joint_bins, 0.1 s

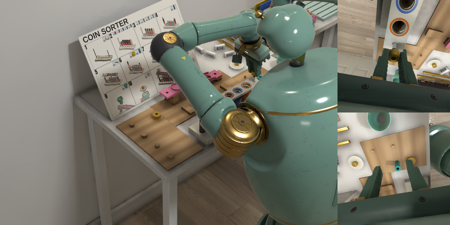R joints 126 64 -91 125 -116 124 109, 428 -275 157, 0 -1 -100, -100 0 0, 45. L joints 126 3 -90 108 130 -84 39, 372 -110 152, 0 -26 -96, 100 1 0, 19. Torso joints 186. Base. Camera -605 1068 1241, 59 -49 -64, -64 -77 0

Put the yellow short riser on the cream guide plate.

128 128 128 128 128 128 128 104 127 127 127 128 126 129 128 37 128 128 128 128
